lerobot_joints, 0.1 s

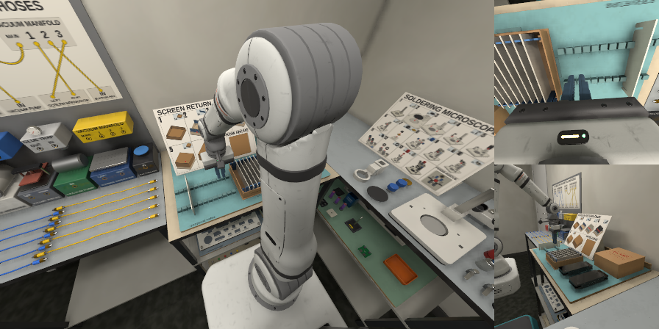R joints -8 6 126 0 48 8, 436 49 100, 0 -1 -100, 0 100 -1, 8. Torso joints 380. Base. Head -23 46. Camera -3 119 612, 64 -27 -72, -39 -92 0
{"j1.pos": -7.6, "j2.pos": 6.1, "j3.pos": 126.1, "j4.pos": -0.4, "j5.pos": 47.9, "j6.pos": 8.0, "grip.pos": 7, "t1.pos": 380.0, "forward.pos": 0.0, "left.pos": 0.0, "turn_left.pos": 0.0, "pan.pos": -22.9, "tilt.pos": 46.4}

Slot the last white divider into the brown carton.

{"j1.pos": -15.5, "j2.pos": 7.5, "j3.pos": 124.4, "j4.pos": 0.1, "j5.pos": 48.2, "j6.pos": 15.5, "grip.pos": 8, "t1.pos": 380.0, "forward.pos": 0.0, "left.pos": 0.0, "turn_left.pos": 0.0, "pan.pos": -22.9, "tilt.pos": 46.4}
